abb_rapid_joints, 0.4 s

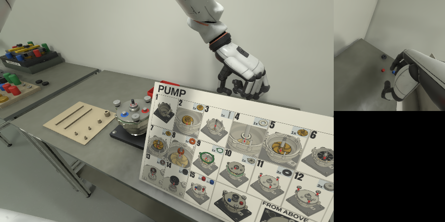R joints 21 40 79 -66 81 86, 625 -367 1001, -2 -4 -100, -35 -93 4, 26, tips 24 33 155, 23 100 157, 9 62 106, -14 57 94, -30 56 85. Torso joints 586. Camera 136 -216 1321, 76 17 -63, 18 -98 -5
MoveAbsJ [20.6,40.1,78.8,-66.2,80.7,86.3], vmax, fine, tool0;
g_MoveTo 26.4;
Set_thumb [23.7,33.0,154.8];
Set_index [23.4,100.0,156.8];
Set_middle [9.2,61.6,105.5];
Set_ring [-14.1,57.0,93.7];
Set_little [-29.8,55.5,84.6];
Set_torso [585.7];

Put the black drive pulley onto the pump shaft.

MoveAbsJ [27.9,44.8,75.5,-66.2,73.0,84.7], vmax, fine, tool0;
g_MoveTo 27.2;
Set_thumb [23.7,33.2,154.8];
Set_index [23.5,100.5,156.8];
Set_middle [8.8,61.7,104.8];
Set_ring [-14.1,57.0,93.8];
Set_little [-29.4,55.5,83.8];
